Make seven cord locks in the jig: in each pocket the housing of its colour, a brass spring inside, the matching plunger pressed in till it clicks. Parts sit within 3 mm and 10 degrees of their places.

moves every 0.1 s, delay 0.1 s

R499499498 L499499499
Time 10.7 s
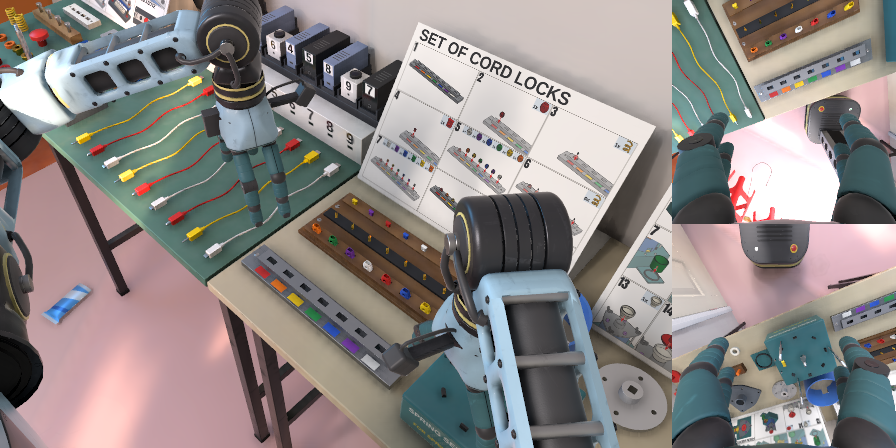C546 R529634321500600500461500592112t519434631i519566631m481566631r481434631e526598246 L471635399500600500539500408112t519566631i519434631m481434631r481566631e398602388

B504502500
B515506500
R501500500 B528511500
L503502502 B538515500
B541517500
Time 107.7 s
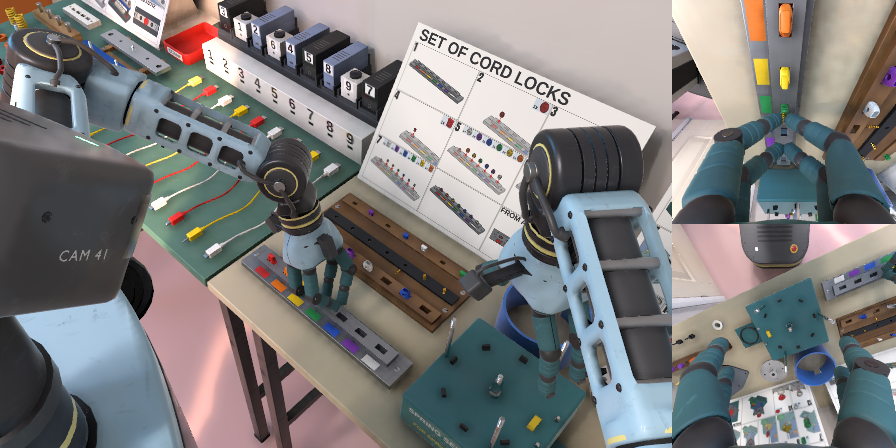C546 R547634339500600500461500592112t519434631i519566631m481566631r481434631e544598265 L495683386524594476570500571001t518508631i519491631m481493630r481506630e412599405

Lt500498499i500503499m500502499r500498499
Lt500502500i500498500m500498500r500502500
Lt500504500i500496500m500496500r500504500
Lt500505500i500495500m500495500r500505500
hold
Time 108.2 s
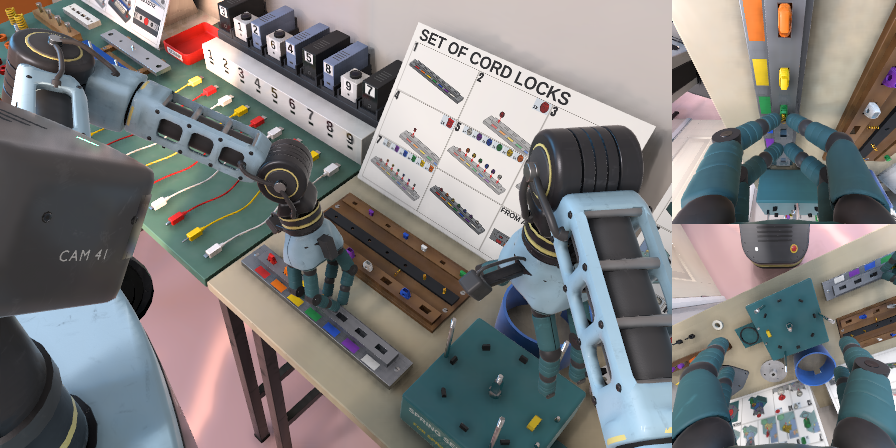C546 R547634339500600500461500592112t519434631i519566631m481566631r481434631e544598265 L495684386524594476570500571006t518510631i519489631m481491630r481508630e412599405

Li500498500m500497500r500504500
Lm500498501
L499498498m500498501r500502501
L499492498
L501487499
L507487501
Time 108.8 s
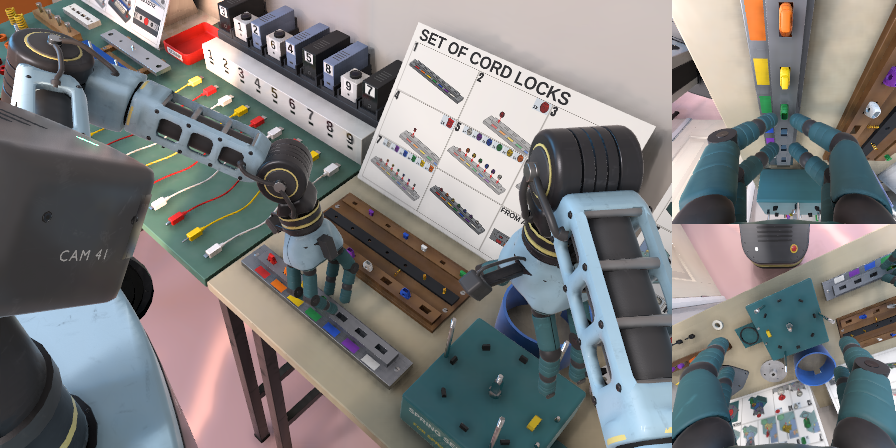C546 R547634339500600500461500592112t519434631i519566631m481566631r481434631e544598265 L495683385524594476570500571011t518514631i519486631m481487631r481513631e412599405

L516491503
L529495506
L542498509
L551499511
L555499511
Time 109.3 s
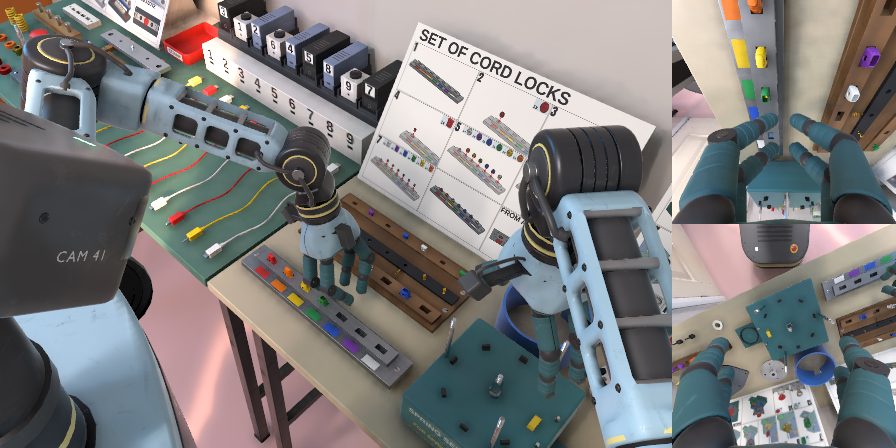C546 R547634339500600500461500592112t519434631i519566631m481566631r481434631e544598265 L503680388524594476571500571011t518514631i519486631m481487631r481514631e417603406

L557499512e551523504
L558498512e553522500
L559498512e555519497
L559499512
L559503512
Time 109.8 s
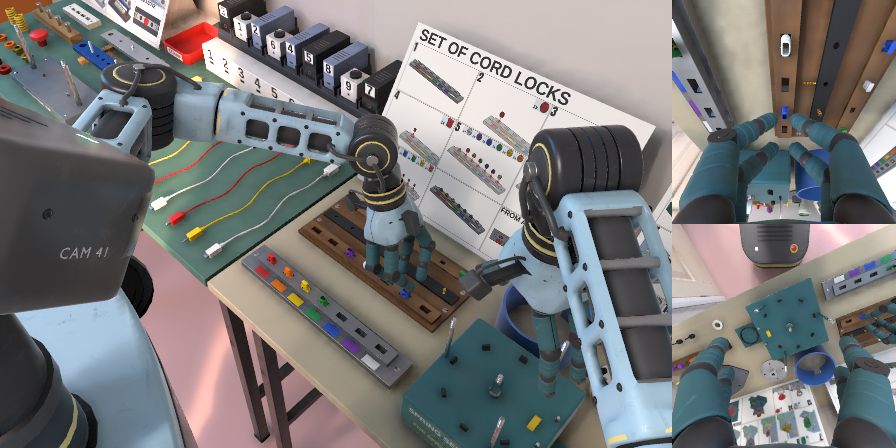C546 R547634339500600500461500592112t519434631i519566631m481566631r481434631e544598265 L528680394523594475571501571011t518514631i519486631m481487631r481514631e442614407

L557506512
L550509511
L540511508
L525509505
L512505502
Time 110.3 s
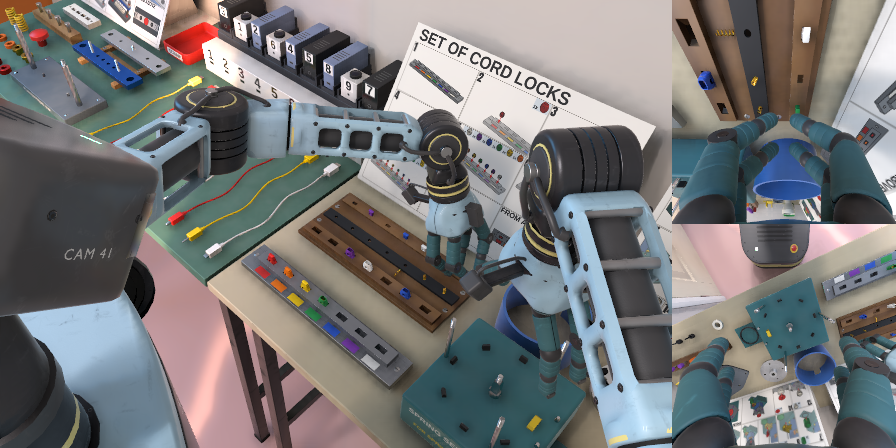C546 R547634339500600500461500592112t519434631i519566631m481566631r481434631e544598265 L548682398523594475571501571011t518514631i519486631m481487631r481514631e460619403

hold
hold
hold
hold
L500505499
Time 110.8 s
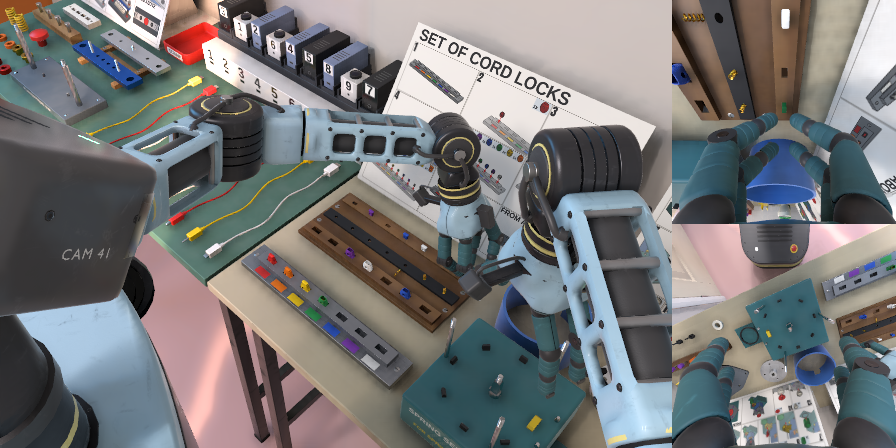C546 R547634339500600500461500592112t519434631i519566631m481566631r481434631e544598265 L551684399524594476570500571011t518514631i519486631m481487631r481514631e463619401

L500510499
L500512498
L499511499
L499507499
hold
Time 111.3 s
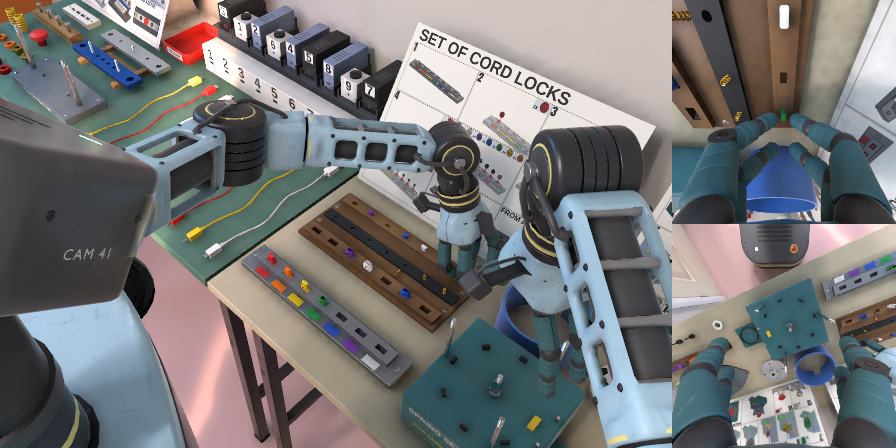C546 R547634339500600500461500592112t519434631i519566631m481566631r481434631e544598265 L551688399524594476570500571011t518514631i519486631m481487631r481514631e464621400

hold
Lt500495500i500505500m500505500r500494500
hold
Li500505500m500505500r500494500
Lt500495500i500506500m500505500r500494500
Lt500495500i500506500m500505500
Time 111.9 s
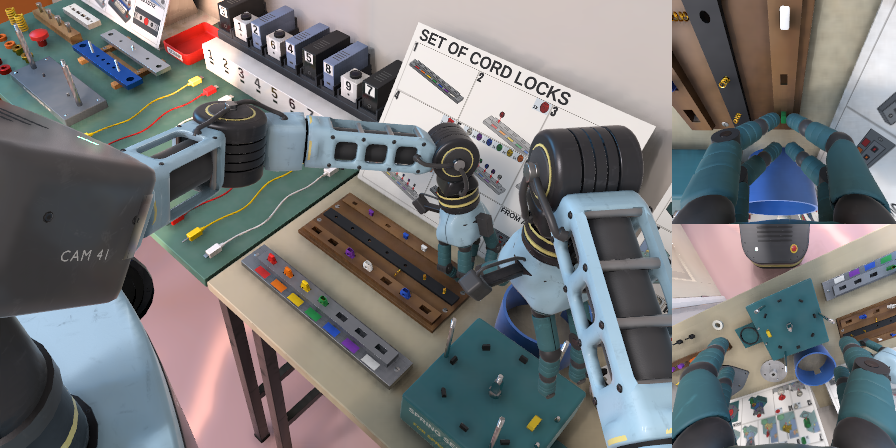C546 R547634339500600500461500592112t519434631i519566631m481566631r481434631e544598265 L551688399524594476570500571005t518510631i519489632m481491631r481509631e464621400

Lt500499499i500502499m500502499r500499499
Lt500496498i500507497m500505497r500494497
Lt500493496i500511494m500510495r500489494
Li500511495r500490495
L499498499m500509496
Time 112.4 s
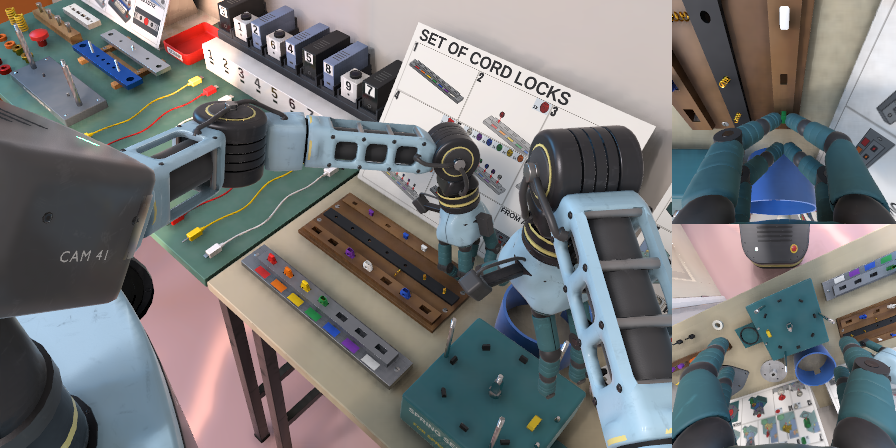C546 R547634339500600500461500592112t519434631i519566631m481566631r481434631e544598265 L551688399524594476570500571002t518509631i519490631m481494631r481505631e464621400

L499491498
L497483498
L494476497t500494497m500508496r500492496
L485476495t500496499i500508497m500507497r500493497
L474479492t500498499i500505498m500504498r500496498
L461484490t500497499i500506498m500505498r500495498
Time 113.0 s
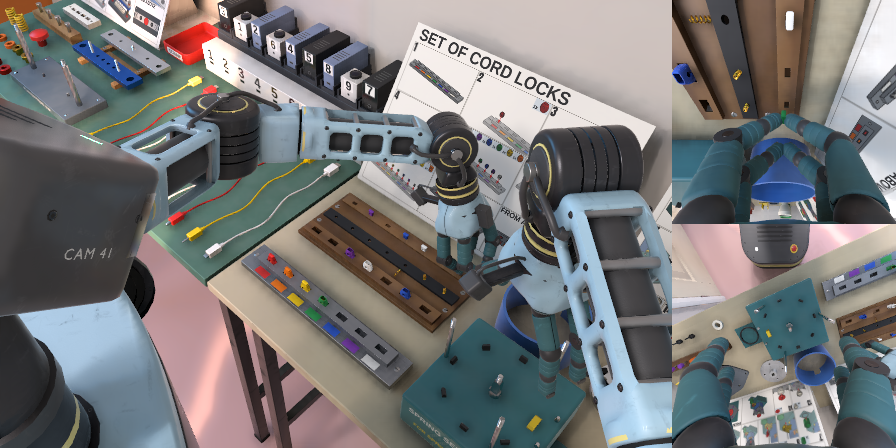C546 R547634339500600500461500592112t519434631i519566631m481566631r481434631e544598265 L549681398525594476570500571001t518508631i519491631m481494631r481506631e458618403

L449490487500500500500t500496498i500507497m500506497r500494497
L440495485t500495498i500508497m500507497r500492497
L436498483i500509496m500508496r500491496
L434499483t500494498i500510496m500509496
L434500483
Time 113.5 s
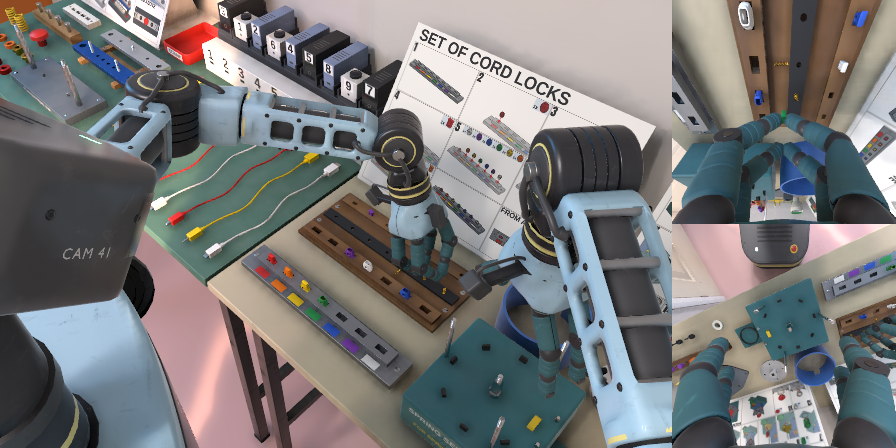C546 R547634339500600500461500592112t519434631i519566631m481566631r481434631e544598265 L530678394525594477570498571001t518508631i519491631m481494631r481506631e440614408

L434500483
L434500483
L440500484
L449500486
L464500489
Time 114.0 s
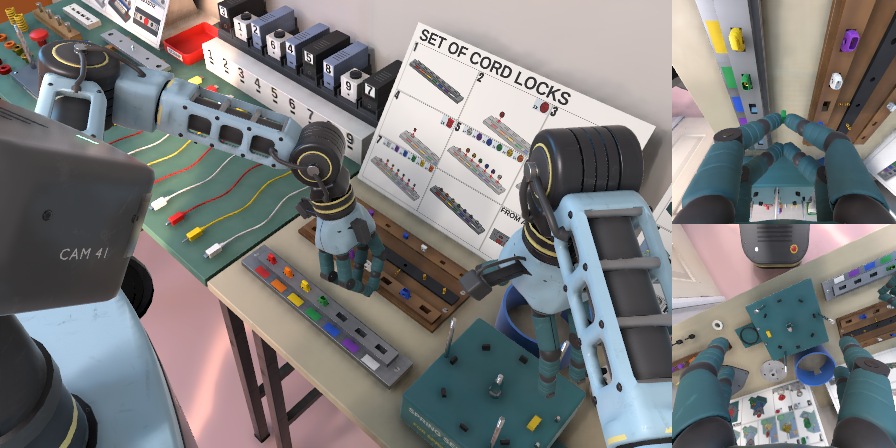C546 R547634339500600500461500592112t519434631i519566631m481566631r481434631e544598265 L502678387525594477570498571001t518508631i519491631m481494630r481505631e414600406

hold
L491500497
Lt500496498i500507497m500506497r500494497
Lt500498499i500505498m500504498r500496498
hold
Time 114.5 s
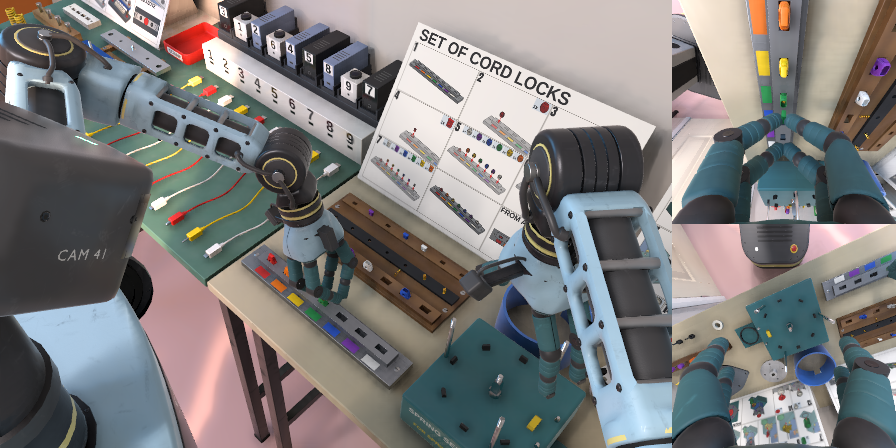C546 R547634339500600500461500592112t519434631i519566631m481566631r481434631e544598265 L495678385525594476570499571001t518508631i519491631m481494630r481506631e411597404

hold
hold
L500503498
L500507498
L500509499
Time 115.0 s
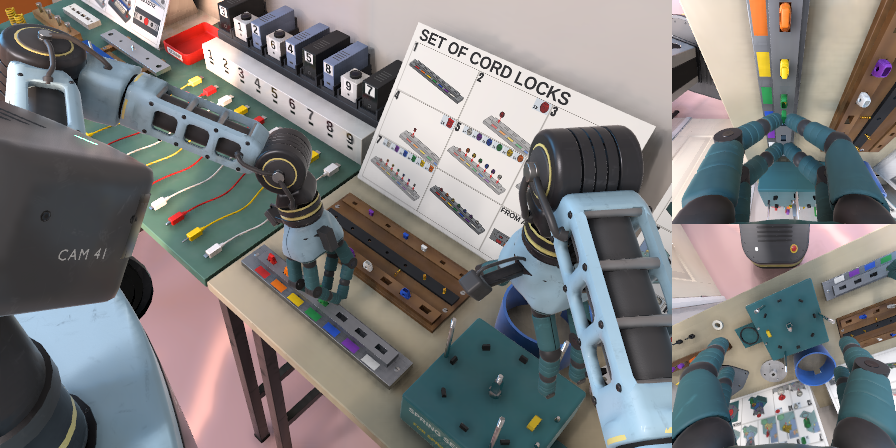C546 R547634339500600500461500592112t519434631i519566631m481566631r481434631e544598265 L495679385525594476570500571001t518508631i519491631m481493630r481506631e411597404

L499509499
L499508499
L500506499
hold
L500501499
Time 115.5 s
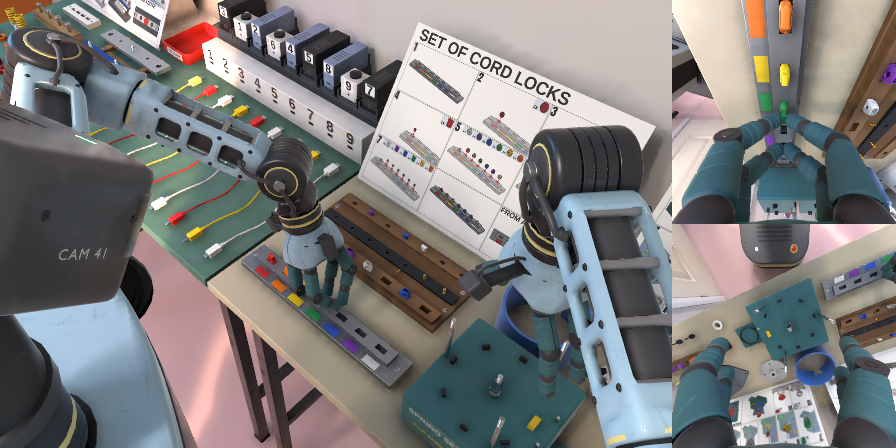C546 R547634339500600500461500592112t519434631i519566631m481566631r481434631e544598265 L495683385524594476570500571001t518508631i519491631m481493630r481506631e412599405

hold
hold
L499501499t500495498i500507497m500506497r500493497
L499502499m500507497
Lt500498499i500502499m500502499r500498499
Lt500502500i500499500m500499500r500501500
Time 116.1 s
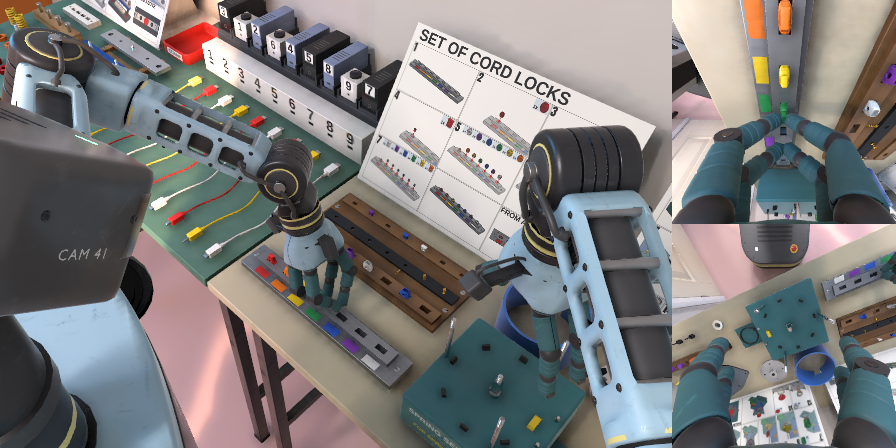C546 R547634339500600500461500592112t519434631i519566631m481566631r481434631e544598265 L495683385524594476570500571001t518508631i519491631m481493630r481506631e412599405

Lt500504500i500497500m500496500r500504500
Lt500505500i500495500m500495500r500505500
Lt500504500
Li500498500m500496500r500505500
hold
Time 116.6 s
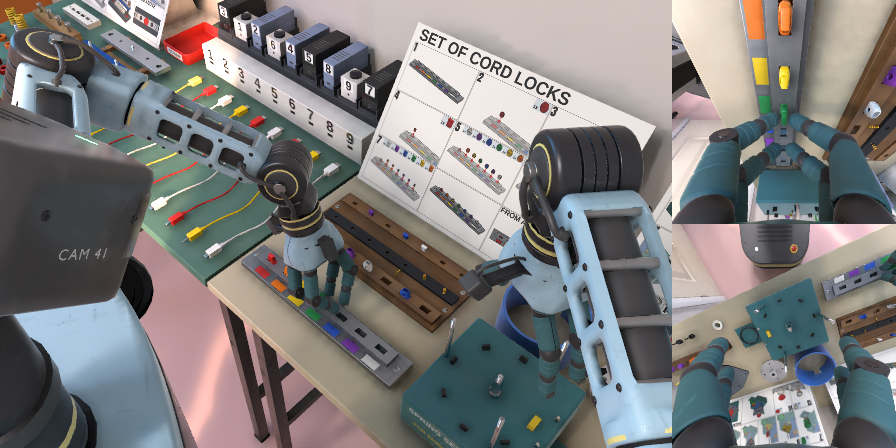C546 R547634339500600500461500592112t519434631i519566631m481566631r481434631e544598265 L495684385524594476570500571011t518513631i519486631m481489630r481511631e413599405

hold
L500495499
L500491499t500496500i500505500m500504501r500496500
L499491499m500504501
Lt500496500i500505500
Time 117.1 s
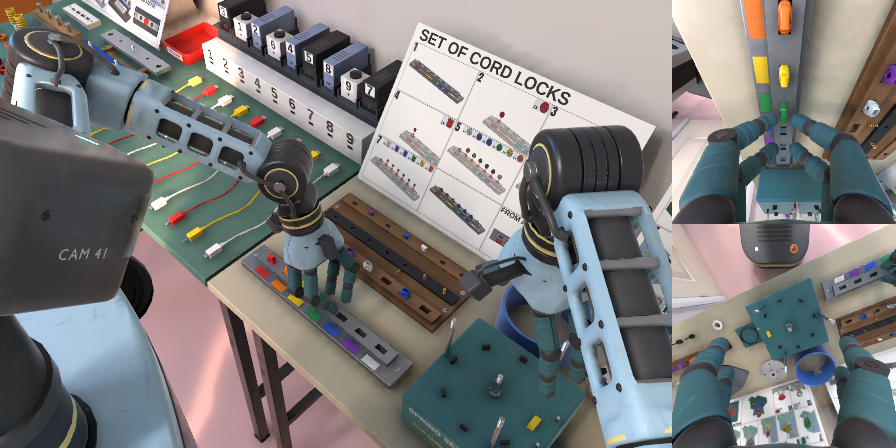C546 R547634339500600500461500592112t519434631i519566631m481566631r481434631e544598265 L495683385525594476570500571010t518513631i519487631m481487631r481513631e412599405

Lt500496500i500506500m500505500r500495500
Lt500496500i500506500m500506500r500495500
L500499498t500496500
Lt500496498i500508496m500508496r500493497
L500502498t500494498i500510496m500510496r500491496
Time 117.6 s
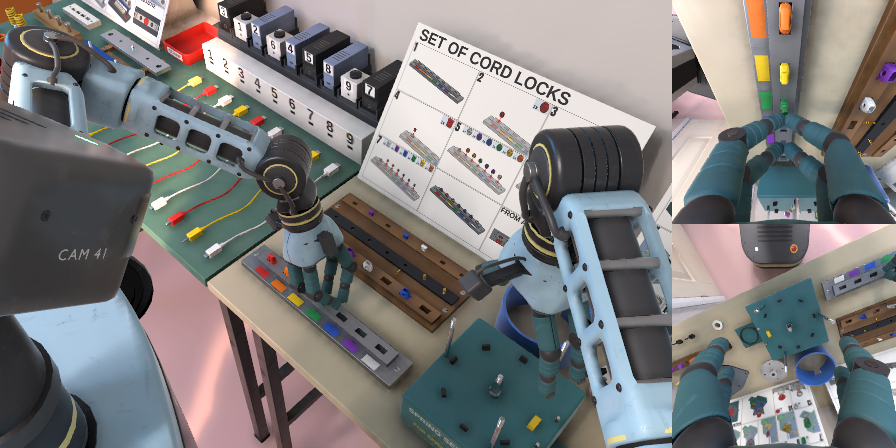C546 R547634339500600500461500592112t519434631i519566631m481566631r481434631e544598265 L495681385524594476570500571000t518507631i519494632m481493632r481507631e412598405

L500504499t500494497i500511495m500511495r500489495
L500506499t500493497i500511495m500512495r500488495
L499507499t500495498i500509496m500509496r500491496
L499506499
Lt501495498i500510495m500510495r500490495
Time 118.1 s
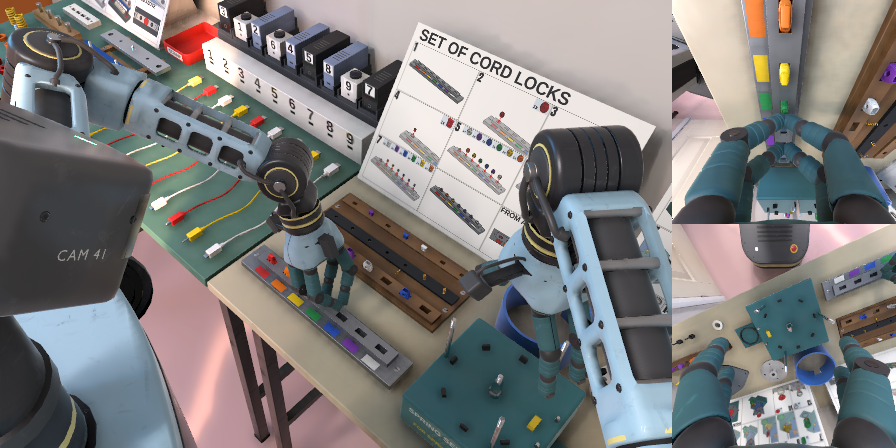C546 R547634339500600500461500592112t519434631i519566631m481566631r481434631e544598265 L495683385525594476570500571000t518505630i519496631m481495631r481506631e412599405

L500504500t501495498i500508496m500509496r500491496
Li500509496
hold
hold
L499497499
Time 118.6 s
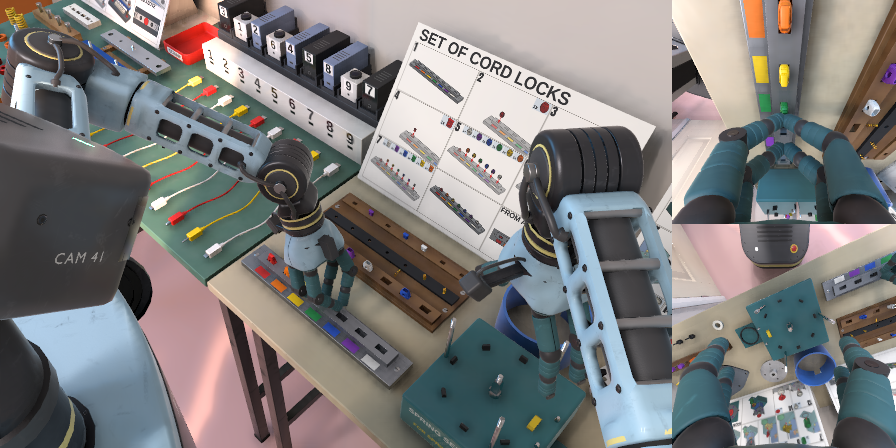C546 R547634339500600500461500592112t519434631i519566631m481566631r481434631e544598265 L495683385525594477570499571000t518505630i519495631m481495631r481506631e413599405

L501491499t500498499i500507496m500506496r500494497
L508489500t500504501i500499499m500498499r500501499
L518489501t500509501i500492500m500492500r500508500
L534492502t500509501i500490500m500490500r500509500
L548496504m500492500
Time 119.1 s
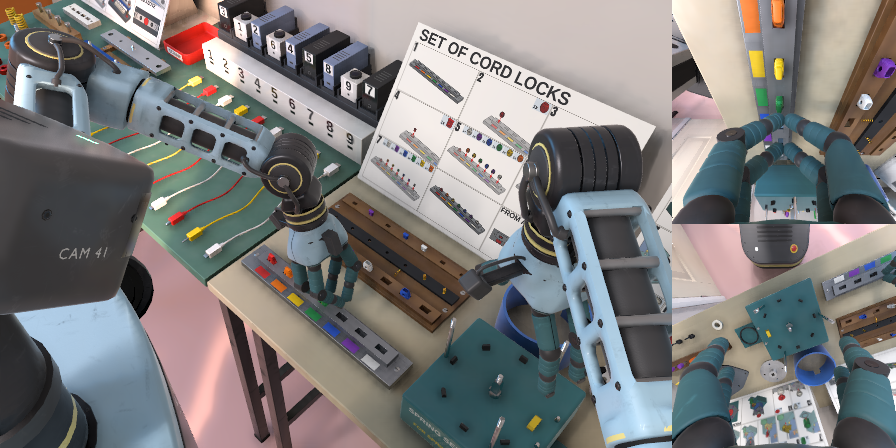C546 R547634339500600500461500592112t519434631i519566631m481566631r481434631e544598265 L497681386524594476570500571000t518509631i519492631m481492631r481508631e413599405

L559501506e551530509
L564504507i500498500e557531505
L558506506
L547508504
L529506501
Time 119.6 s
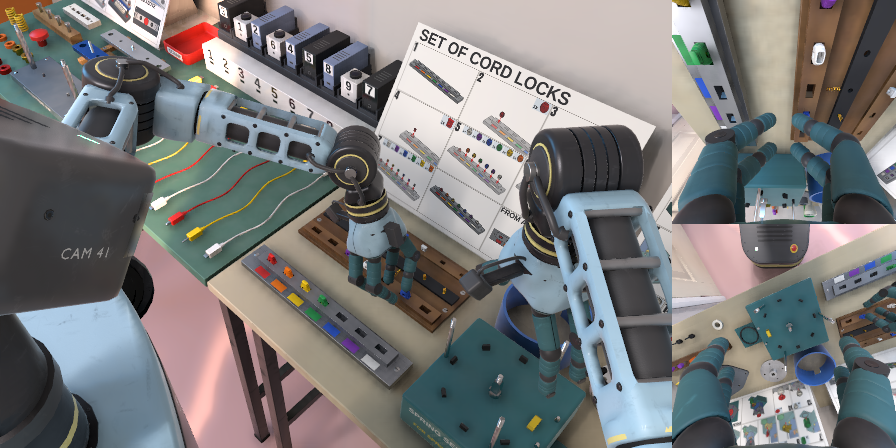C546 R547634339500600500461500592112t519434631i519566631m481566631r481434631e544598265 L520681389524594475571501571015t518516631i519484631m481484631r481515631e432611408

L515503500
hold
hold
hold
hold
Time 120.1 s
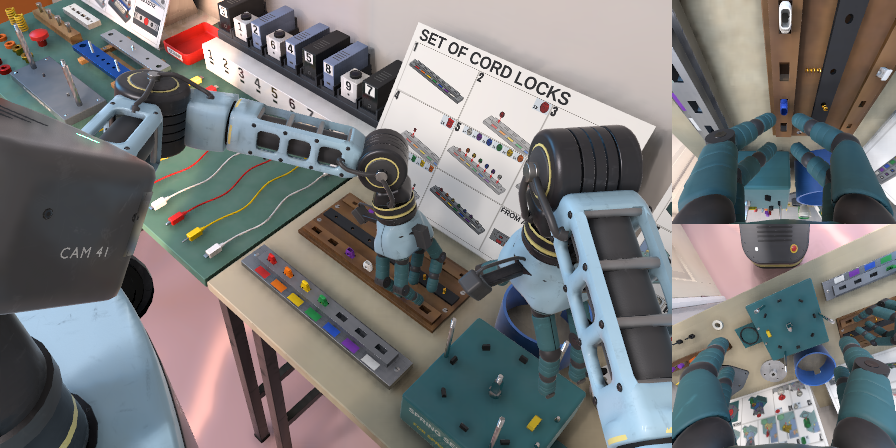C546 R547634339500600500461500592112t519434631i519566631m481566631r481434631e544598265 L527683389524594476570500571015t518516631i519484631m481484631r481515631e439614408

L499504499
L499509499
L499511499
L500510499
L500507499
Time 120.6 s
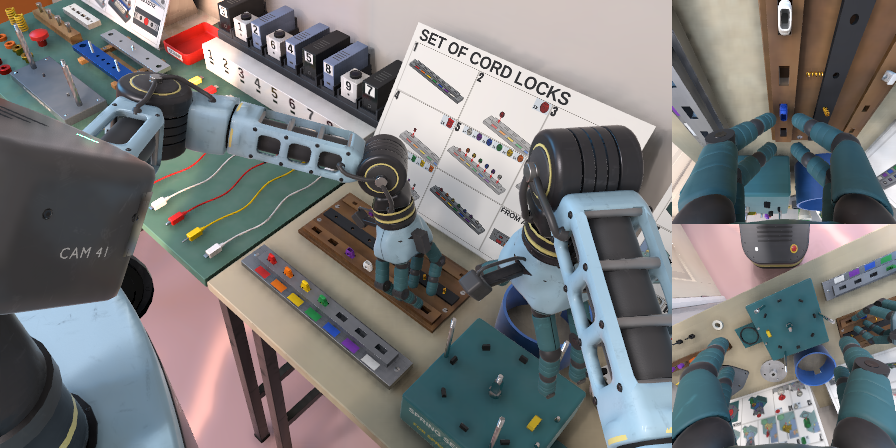C546 R547634339500600500461500592112t519434631i519566631m481566631r481434631e544598265 L527686389524594476570500571015t518516631i519484631m481484631r481515631e439615407

hold
L499501498
Lt500494500i500505500m500505500r500495500
hold
Lt500494500i500505500
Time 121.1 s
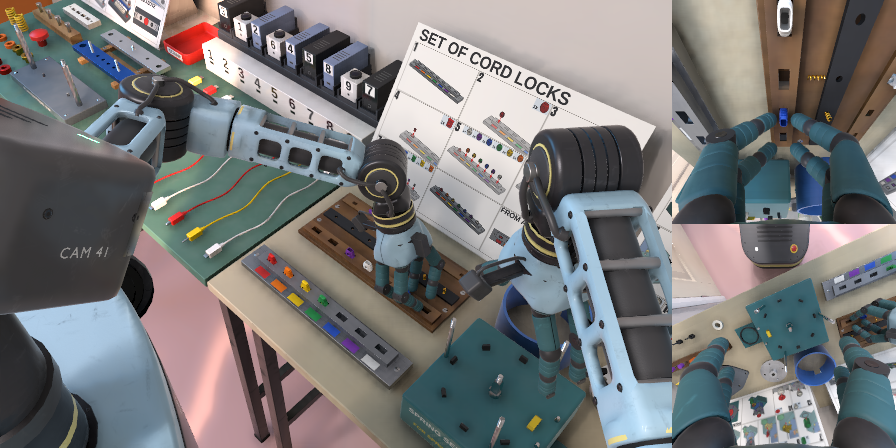C546 R547634339500600500461500592112t519434631i519566631m481566631r481434631e544598265 L527687389525594476570500571011t518513632i519486631m481486631r481514631e440616407

Lt500494500i500506500m500505500r500495500
L500499499t500499499i500501499m500505500r500495500
L499493499i500501499
L499486498m500505500r500495500
L497479497t500495499i500505499m500502499r500498499
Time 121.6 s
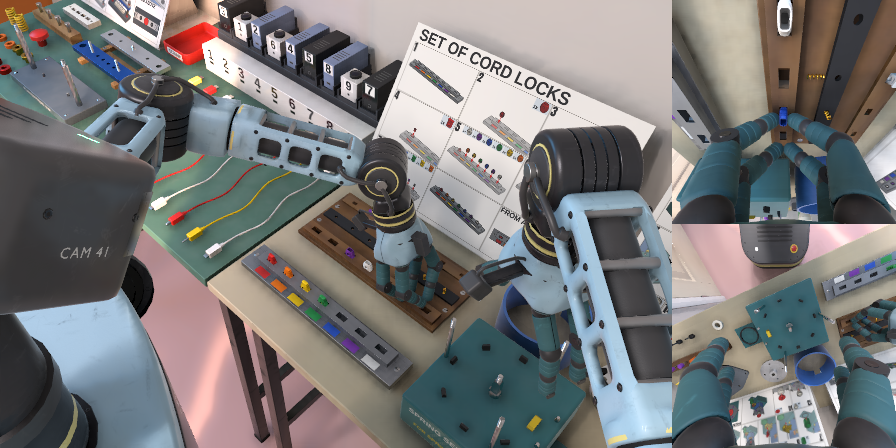C546 R547634339500600500461500592112t519434631i519566631m481566631r481434631e544598265 L527686389524594476570500571007t518511631i519488631m481492631r481507631e440616407

L493477496t500492498i500510497m500507497r500493497
L485481493t500491497i500512495m500508495r500492495
L477486489i500513495m500508496r500492496
L468492485
L460496482i500512495
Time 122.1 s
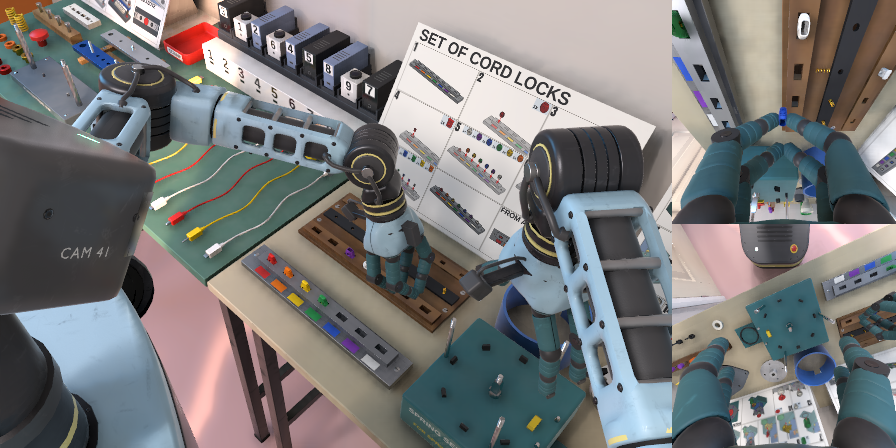C546 R547634339500600500461500592112t519434631i519566631m481566631r481434631e544598265 L521678386525594477570499571004t518509631i519489631m481494630r481506630e432611408

L455498480
L455499480
L460500482
L469501485
L480501490
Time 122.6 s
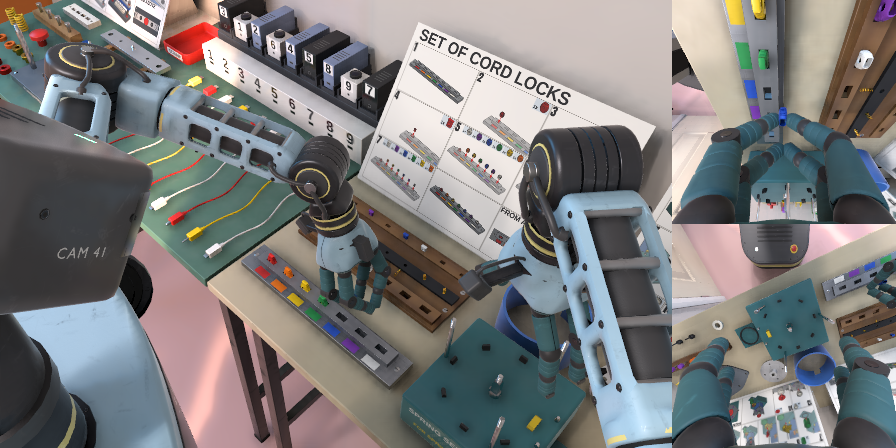C546 R547634339500600500461500592112t519434631i519566631m481566631r481434631e544598265 L506678380525594477570499571004t518509631i519489631m481494630r481506630e421605407

hold
hold
hold
hold
L500504499
L500510499
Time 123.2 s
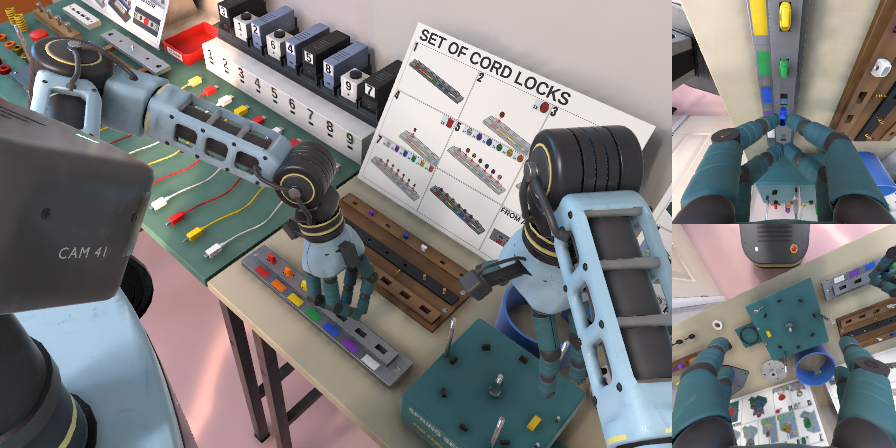C546 R547634339500600500461500592112t519434631i519566631m481566631r481434631e544598265 L502679378525594476570500571004t518509631i519489631m481494630r481506630e418603406

L500513499
L500513499
L499510499
L499508499
hold
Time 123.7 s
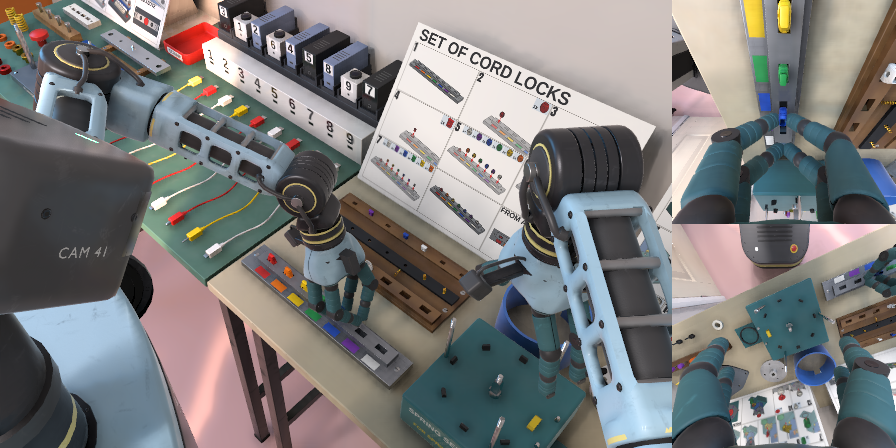C546 R547634339500600500461500592112t519434631i519566631m481566631r481434631e544598265 L502683378524594476570500571004t518509631i519489631m481494630r481506630e419604407

hold
hold
hold
hold
L500500500
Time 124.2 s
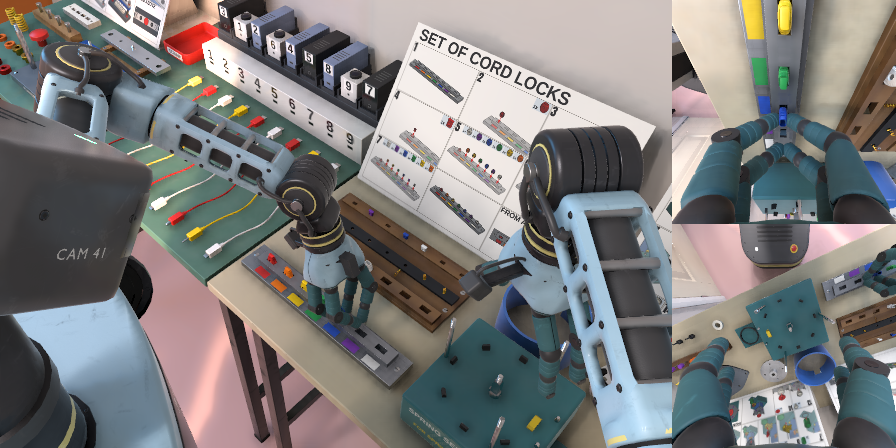C546 R547634339500600500461500592112t519434631i519566631m481566631r481434631e544598265 L502684378524594476570500571003t518509631i519489631m481494630r481506630e419605407

L501500500
hold
L501500500
L501500500
hold
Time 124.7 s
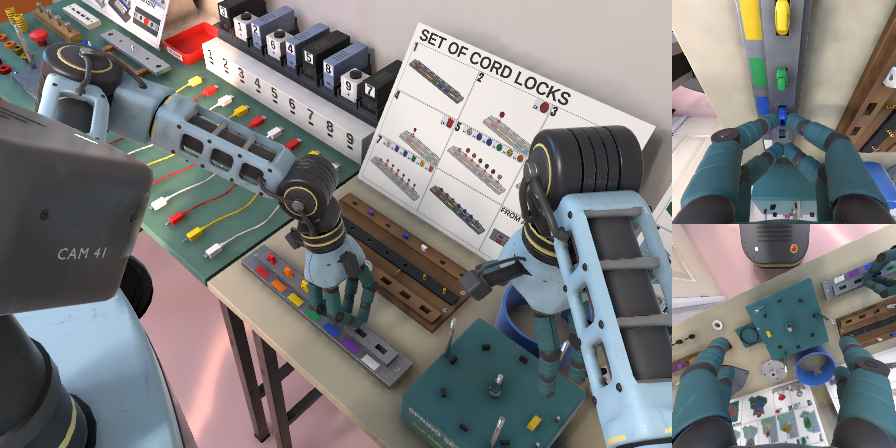C546 R547634339500600500461500592112t519434631i519566631m481566631r481434631e544598265 L503684379524594476570500571004t518509631i519489631m481494630r481506630e419605407

L500500499
L499500498
hold
hold
hold
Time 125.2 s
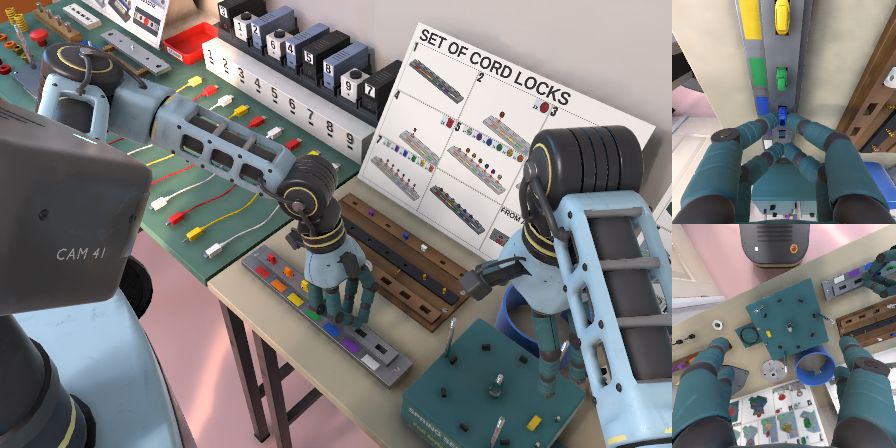C546 R547634339500600500461500592112t519434631i519566631m481566631r481434631e544598265 L503685379524594476570500571004t518509631i519489631m481494630r481506630e419605407

L499502499t500487494i500523489m500518491r500483491
L499503499t500486494m500518490r500482490
Lt500495498i500508497m500506497r500494497
Lt500501500i500498500m500498500r500501500
Lt500504500i500496500m500496500r500504500
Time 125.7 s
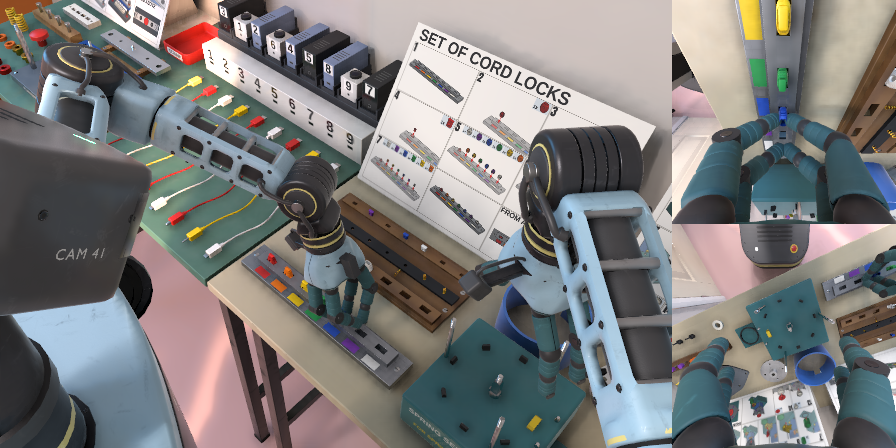C546 R547634339500600500461500592112t519434631i519566631m481566631r481434631e544598265 L502685378525594476570500571003t518509631i519489631m481495630r481506630e419605407

Lt500505500i500494500m500495500r500505500
Lm500496500
Li500495501
Li500494502
L499500498i500494502
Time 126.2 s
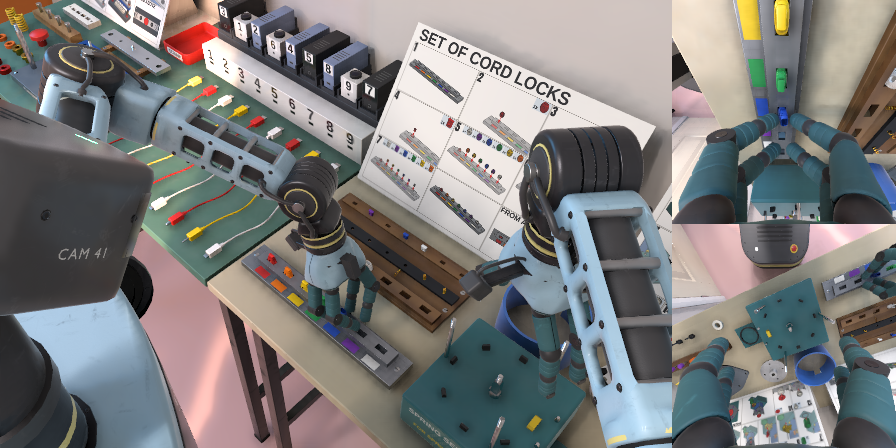C546 R547634339500600500461500592112t519434631i519566631m481566631r481434631e544598265 L503685379524594476570500571011t518514631i519487630m481489630r481511630e419605407

L499493498i500493502
L500486499i500492502
L505482504i500498501m500499500r500502500
L511484510i500503500m500498501
L520490520r500503501
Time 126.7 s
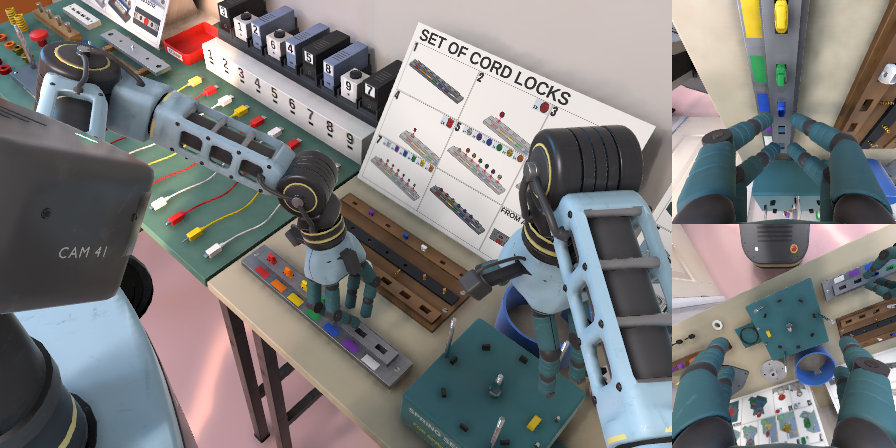C546 R547634339500600500461500592112t519434631i519566631m481566631r481434631e544598265 L503682379525594476570499571017t518514631i519481632m481488630r481511630e419604407

L529495528i500504500
L536498535m500499500
L539499538i500501500m500499500
L541502540e537516502
L540506539
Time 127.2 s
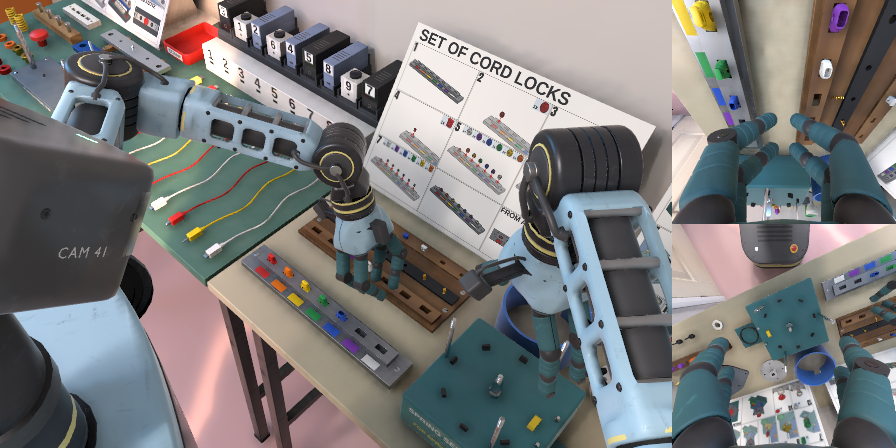C546 R547634339500600500461500592112t519434631i519566631m481566631r481434631e544598265 L514680391524594476571500571013t518514631i519485632m481486631r481514631e427609408

L535508534
L528509527
L517507517
hold
hold
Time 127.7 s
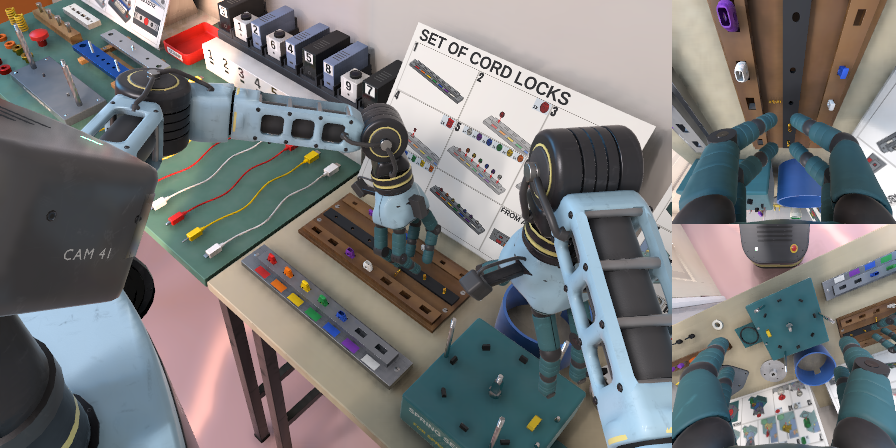C546 R547634339500600500461500592112t519434631i519566631m481566631r481434631e544598265 L528683404524594475571501571013t518514631i519485632m481486631r481514631e440614408

hold
hold
hold
L500490499
L500482499500501500500
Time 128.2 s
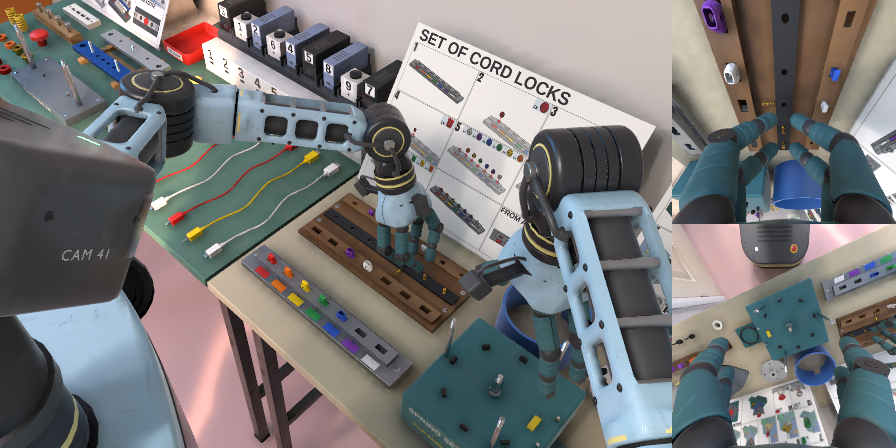C546 R547634339500600500461500592112t519434631i519566631m481566631r481434631e544598265 L529683405524594476570500571013t518514631i519485632m481486631r481514631e441615408

L500483499
hold
hold
L499498499
hold
hold
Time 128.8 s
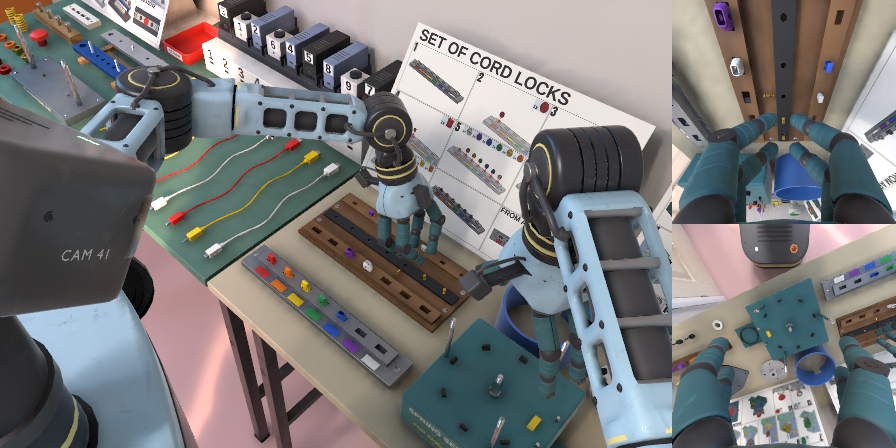C546 R547634339500600500461500592112t519434631i519566631m481566631r481434631e544598265 L529679405524594476571500570013t518514631i519485632m481486631r481514631e440613408

Lt500503501i500498501m500497501r500503501
Lt500515504i500485504m500485504r500515504
L500499499t500533504i500467504m500466504r500534504
Lt500543500i500455500m500455500r500545500
Lt500537496i500460496m500460496r500540496
Lt500523495
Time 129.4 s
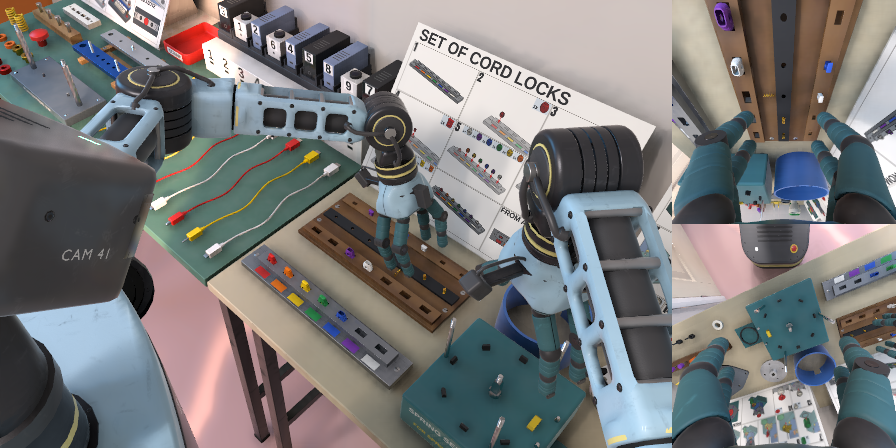C546 R547634339500600500461500592112t519434631i519566631m481566631r481434631e544598265 L529679405524594476571500570082t518551635i519452636m481452635r481548635e440613408

Li500488496
hold
hold
L500500499501492501500t500488500i500511500m500512500r500488500
L500502499502485503500i500512500
